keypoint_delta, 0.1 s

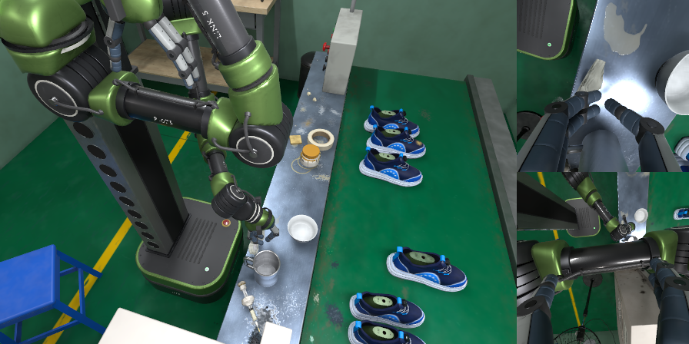R -185 281 466, 0 100 0, 96 0 -29, 126, tips 0 -75 146, 12 74 147, -12 74 147. L 8 896 467, 12 99 -1, 99 -12 -3, 5, tips 0 11 145, 12 -11 147, -12 -10 146. Camera 1680, -1 77 64, 100 1 0

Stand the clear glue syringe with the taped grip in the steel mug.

R500500500500500500500500500 L500506495494501499503500499t500500500i500500500m500500500
